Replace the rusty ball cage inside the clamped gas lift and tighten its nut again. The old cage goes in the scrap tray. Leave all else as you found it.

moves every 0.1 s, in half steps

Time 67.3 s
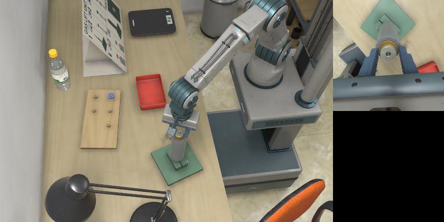C556 R517778415500600500405500530038e579692472

R502500501500504500500
R500500500500498500462
hold
hold
R500500500500500500500
R500500500500494500500
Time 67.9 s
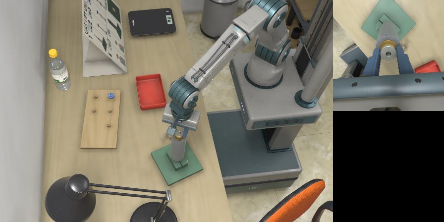C556 R517778415500600500405500530028e579692472

R500500500500458500500
R500500500500420500500
R500498500501402498500
R500498500501398498500
R500498500501396498500
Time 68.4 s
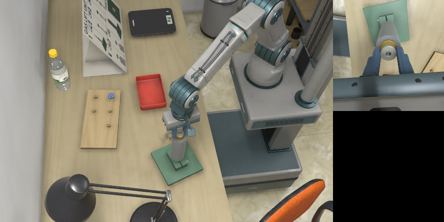C556 R517778415500600500410499456028e577692474

R500498500501396498500
R500496500501398498500
R500496500503398499500
R500496500503398499500
R500496500503398499500
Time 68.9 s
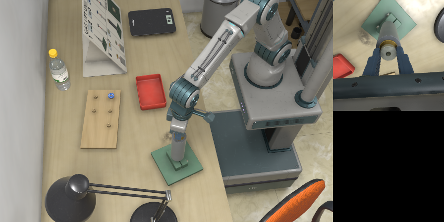C556 R517777415499600499482499402028e574692478

R500496500503396499500e478502516
R499494502503396497500
R499494502503398497500
R499494502503398499500
R500500500501398498500
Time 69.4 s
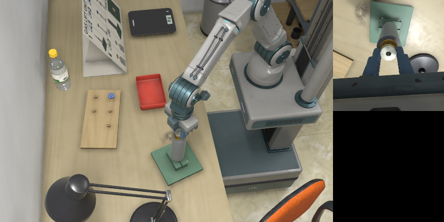C556 R517776415500600500569500428028e569692482

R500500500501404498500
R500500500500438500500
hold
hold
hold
